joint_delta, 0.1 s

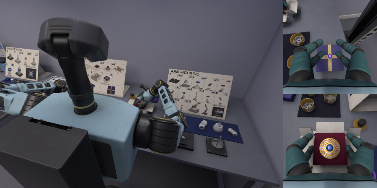R joints 49 13 -37 62 76 -79 24, 573 -9 68, 0 71 -71, 100 0 0, 83, tips 19 -49 131, 19 49 131, -19 51 131, -19 -51 131. L joints 37 92 -59 110 137 -70 -11, 337 276 103, -14 -75 -64, -98 18 0, 31, tips 19 23 131, 19 -24 131, -19 -23 131, -19 23 131. Torso joints 652. Base. Camera -228 -252 720, 79 22 -57, 27 -96 0

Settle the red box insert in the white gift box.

R494506502508498503507501t500500500i500500500m500496500r500503500 L500500500500500500500501t500500500i500500500m500500501r500500501
